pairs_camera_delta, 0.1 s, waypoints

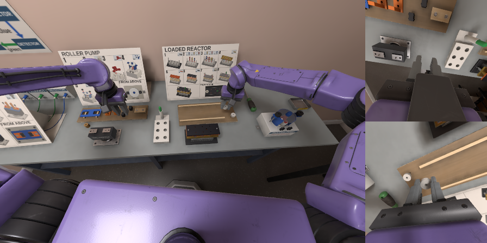R 230 -82 664, 0 51 86, -99 -12 7, 25. L -274 -44 565, 0 52 85, 100 -6 4, 25. Base. Head 5 59. Camera 620, 0 -52 -85

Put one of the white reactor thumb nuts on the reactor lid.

R: position x=-33 y=-1 z=-44 rotation rx=-0.6 ry=-3.9 rz=-6.5 grip=-5 | L: position x=+0 y=+0 z=+0 rotation rx=+0.5 ry=+0.3 rz=+0.3 | base forward=+0 left=+0 turn_left=-0.1 | head pan=-0.3 tilt=-0.5
